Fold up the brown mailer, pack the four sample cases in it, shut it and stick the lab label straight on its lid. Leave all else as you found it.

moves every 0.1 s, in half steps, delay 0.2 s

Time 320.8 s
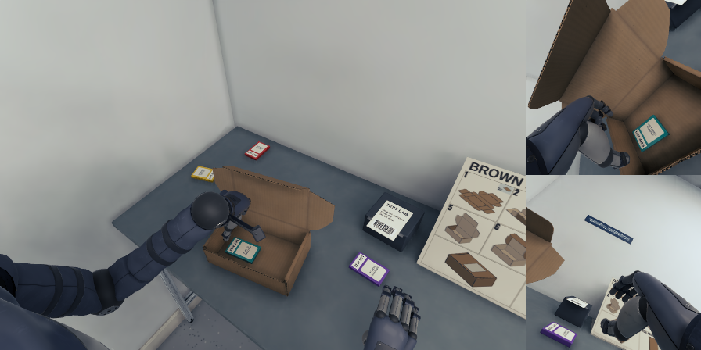C544 R547667326534546582531412536046t515516624i521577625m504578625r487578622l472580610e557619223 L464666385483598512455503411050t515498625i515409625m506457574r490460566l479461559e393662337

L391492537495500478500
L393492538496500482500
L393492536497498489500
L393490538498498493500
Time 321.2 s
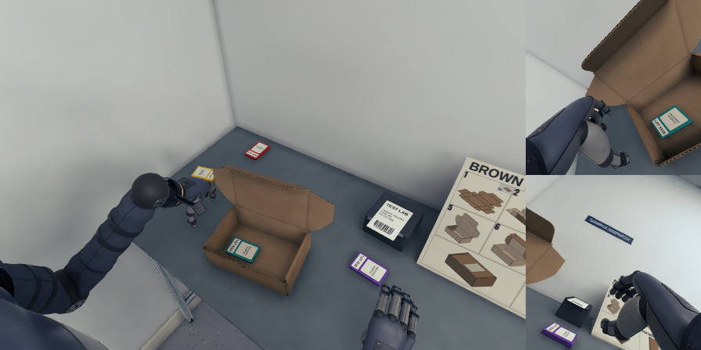C544 R547666326534546582531412536046t515516624i521577625m504578625r487578622l472580610e557619223 L442663392500600508456507410050t515498625i515409625m506457574r490460566l479461559e370662335

L393488538
L393484536501500502500
L395482536502500507500
L397482537501500511500
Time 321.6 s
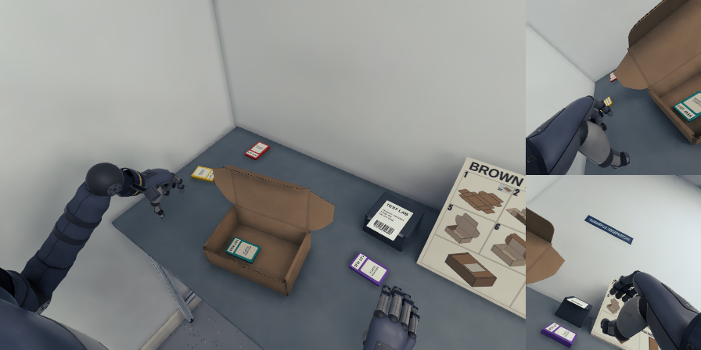C544 R547666326534546582531412536046t515516624i521577625m504578625r487578622l472580610e557619223 L419660400505600506457508410050t515498625i515409625m506457574r490460566l479461559e353657332

L398482535502500515500
L398488535505500520500
L400494535506500524500
L413520531505500528500
